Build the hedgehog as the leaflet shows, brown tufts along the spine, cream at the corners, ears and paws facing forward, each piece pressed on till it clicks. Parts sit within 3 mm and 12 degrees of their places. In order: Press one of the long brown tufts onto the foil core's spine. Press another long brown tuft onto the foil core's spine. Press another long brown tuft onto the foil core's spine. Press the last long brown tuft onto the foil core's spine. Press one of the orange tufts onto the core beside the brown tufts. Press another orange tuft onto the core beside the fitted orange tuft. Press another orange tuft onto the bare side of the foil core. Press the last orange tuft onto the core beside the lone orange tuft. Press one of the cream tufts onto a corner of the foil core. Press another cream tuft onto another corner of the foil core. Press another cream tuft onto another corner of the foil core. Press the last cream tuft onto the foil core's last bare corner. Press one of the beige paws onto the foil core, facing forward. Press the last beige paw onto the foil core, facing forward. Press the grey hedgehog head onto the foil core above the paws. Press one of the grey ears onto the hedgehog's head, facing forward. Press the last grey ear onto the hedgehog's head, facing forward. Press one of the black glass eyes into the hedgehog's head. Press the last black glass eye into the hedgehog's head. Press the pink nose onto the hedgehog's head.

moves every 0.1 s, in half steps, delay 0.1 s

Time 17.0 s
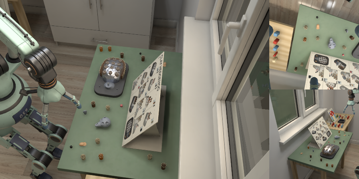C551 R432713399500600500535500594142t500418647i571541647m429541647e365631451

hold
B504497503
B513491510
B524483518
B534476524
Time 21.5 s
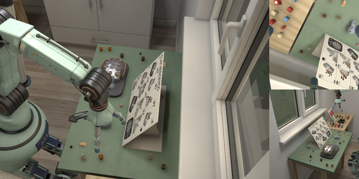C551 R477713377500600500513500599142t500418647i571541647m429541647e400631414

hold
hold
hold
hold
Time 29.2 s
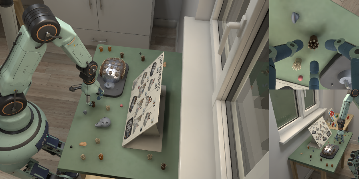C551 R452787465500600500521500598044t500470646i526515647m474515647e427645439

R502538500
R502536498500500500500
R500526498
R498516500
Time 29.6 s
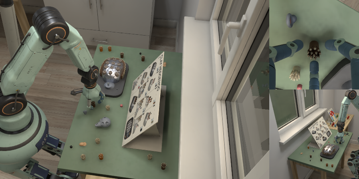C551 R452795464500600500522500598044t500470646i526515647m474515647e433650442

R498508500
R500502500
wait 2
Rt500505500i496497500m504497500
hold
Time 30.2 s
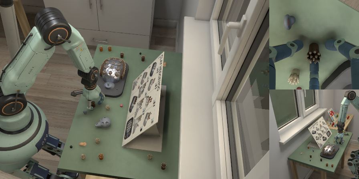C551 R452795465500600500522500598043t500470646i526515647m474515647e433651443

Rt500505500i496497500m504497500
Rt500505500i495498500m505498500
Rt500505500i495498500m505498500
Rt500505500i495498500m505498500
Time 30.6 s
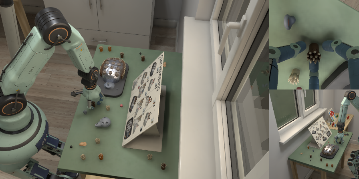C551 R452795465500600500522500598030t500477646i520512647m480512647e433651443

Rt500505500i495497500m505497500
Rt500505500i496497500m504497500
Rt500505500i495497500m505497500
Rt500505500i495497500m505497500
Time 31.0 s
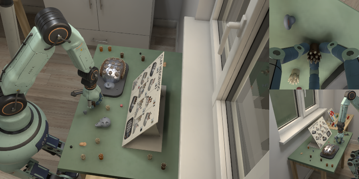C551 R452795465500600500522500598018t500483647i515509647m485509647e433651443

Rt500499500i500499500m503498500
Rt500507496i490494494m509495494
Rt500515492i481489488m518490488
hold
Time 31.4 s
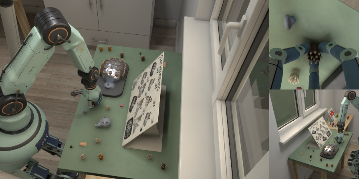C551 R452795465500600500522500598014t500484646i514508647m488507647e433651443

Rt500514493m516491490
hold
R500492500
R500480500
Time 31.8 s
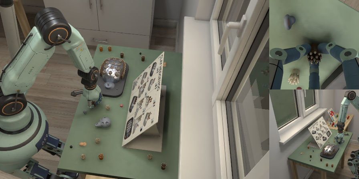C551 R452795465500600500522500598013t500485646i513508647m488507646e433650442

R500464502
R503448506
R508430519
R516418537t500514493i481489489m516490490
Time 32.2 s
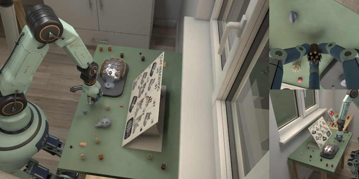C551 R453783467500600500522500598013t500485646i513508647m488507646e424644438

R524422554t500516492i479487487m518489488
R529428565t500518490i477486484m521487486
R532438573500500502500t500519490m522487485
R534448579
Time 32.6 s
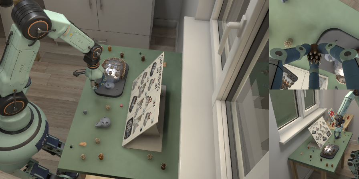C551 R459767480500600500522500598013t500486646i513508646m488507646e419640438

R537462587i477486484
R538474591
R538482595t500516491i480487486m519489487
R536486595t500514492i482488488m517490489
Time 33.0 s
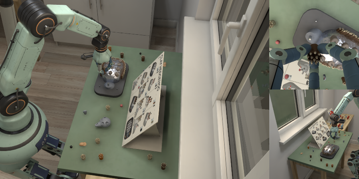C551 R467760500499600499522501598013t500486646i513508646m488507646e423645447

R536490595t500516492i480487487m519489488
R536490593t500514493i482489489m516490490
R531492579t500516491i480488486m518489488
R522494560t500518490i478487484m520488486
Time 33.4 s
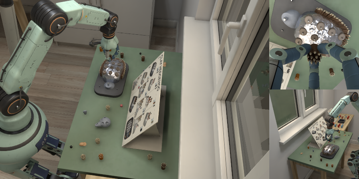C551 R475758519499600499522501598013t500485646i513507646m488507646e428654459

R514496539t500519489i477486483m522487485
R508498521t500513494i483489490m515491491
R503500510i484490490
Rt500513493
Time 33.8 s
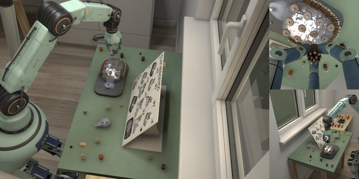C551 R477757525499600500522500598013t500485646i513507646m488507646e429658463

hold
hold
R503516514
R505534530500498500500
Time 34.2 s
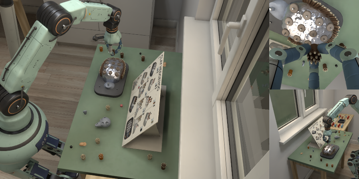C551 R477759526500600500522500598013t500485646i513507646m488507646e430659464

R506544538
R506538538
R504520522
R501506506
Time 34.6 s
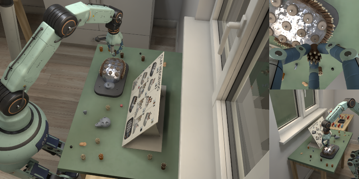C551 R478766533499600500521501598013t500485646i513507646m488507646e432666470

R500500500502500498500
hold
hold
R500510498
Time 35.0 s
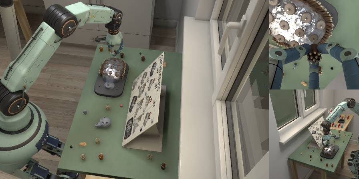C551 R478766533500600500521500598013t500485646i513507646m488507646e432666470

R498518498
R498522498
R500520498
R500512498
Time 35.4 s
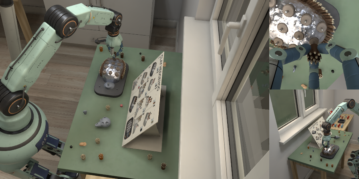C551 R478771533500600500521500598013t500485646i513507646m488507646e433667471

hold
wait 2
R498502500
R498504498
R498504498
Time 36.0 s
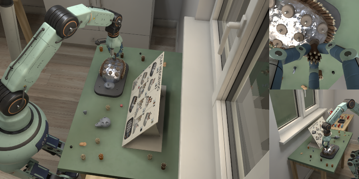C551 R478771533500600500521500598013t500485646i513507646m488507646e433667471

R500504500
R500506500
R500508500
R500508500
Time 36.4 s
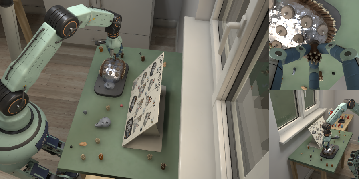C551 R477772533500600500521500598013t500485646i513507646m488507646e433668471

R500506500
R500506500
R500506500i484489489
R500508498
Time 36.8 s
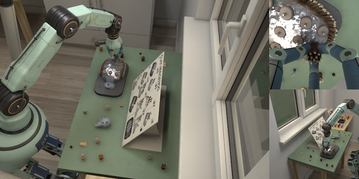C551 R477774533500600500521500598013t500485646i513507646m488507646e433668471

R500508498t500516492i482487488m517490490
R500500500t500517491i479486486m519488488
Rt500518490i478486485m520488486
hold
Rm520488487
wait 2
R500500498t501515493i482488489m516490490
Rt501513493i484489490m514491491
R500498498
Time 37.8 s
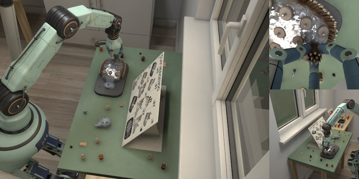C551 R477774533500600500521500598013t500486646i513508646m488507646e433668471

Rt501515492i481487488m517490489
R500500500t501517491i479486486m520488487
Ri478485485
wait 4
Rt500513493i483489489m516490490
R500500498t500505498i494496497m506497497
Rt500499500i501500500m499501500
Rt500497500i503501500m497501500
Rt500495500i504502500m496502500
Rt500490500i508504500m491505500
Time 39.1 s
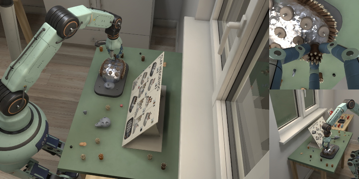C551 R477774532500600500521500598020t500483646i516510646m485509646e433668471

Rm492504500
Ri504502500m495503500
Rt500497501
Rt500497501
R500498500
